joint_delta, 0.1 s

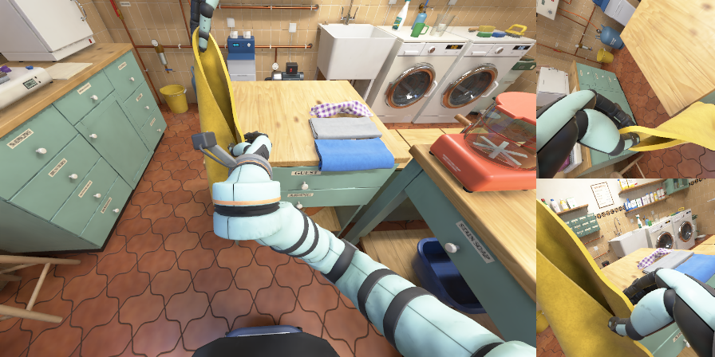R joints 61 -1 -37 123 23 -140 165, 522 38 1003, 72 56 -41, 62 -78 1, 20, tips 13 24 104, 18 56 105, 3 58 105. L joints 141 35 -88 54 148 -143 110, 583 84 1160, -28 23 -93, -93 -32 20, 0, tips 13 -32 104, 18 -46 104, 3 -42 106. Torso joints 140. Base. Head -3 34. Camera 221 -4 1243, 64 -4 -77, -5 -100 1

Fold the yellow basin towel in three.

R463495487516457526474504t500497500i500502500m500500500 L501500500499501499500500t502484493i499508497m501506497 B500500500 E500501
